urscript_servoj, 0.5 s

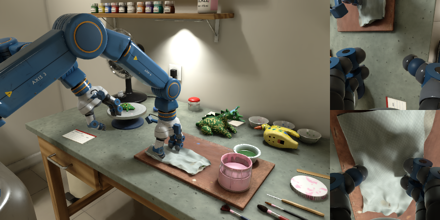R joints -6 53 -26 78 0 47 -10, 574 -269 45, 3 -1 -100, 100 0 3, 46, tips 0 -35 116, 15 33 117, -15 34 118. L joints 19 68 74 116 -103 68 97, 458 -103 155, 42 -34 -84, -91 -8 -42, 48, tips 0 36 116, 15 -35 117, -15 -35 118. Torso joints 132. Camera -23 -741 491, 72 59 -37, 63 -78 -1
servoj([-0.1099, 0.9189, -0.4558, 1.3537, 0.0069, 0.8267, -0.1713]) # right
rq_move(153) # right
set_thumb([0.000, -0.035, 0.116]) # right
set_index([0.015, 0.033, 0.117]) # right
set_middle([-0.015, 0.034, 0.118]) # right
servoj([0.3313, 1.1943, 1.2855, 2.0278, -1.8059, 1.1800, 1.6997]) # left
rq_move(149) # left
set_thumb([0.000, 0.036, 0.116]) # left
set_index([0.015, -0.035, 0.117]) # left
set_middle([-0.015, -0.035, 0.118]) # left
set_torso([0.132])

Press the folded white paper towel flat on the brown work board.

servoj([-0.1318, 0.8617, -0.4655, 1.3794, -0.0051, 0.8582, -0.1688]) # right
set_middle([-0.015, 0.034, 0.117]) # right
servoj([0.3314, 1.1938, 1.2858, 2.0286, -1.8061, 1.1802, 1.7004]) # left
rq_move(148) # left
set_thumb([0.000, 0.035, 0.116]) # left
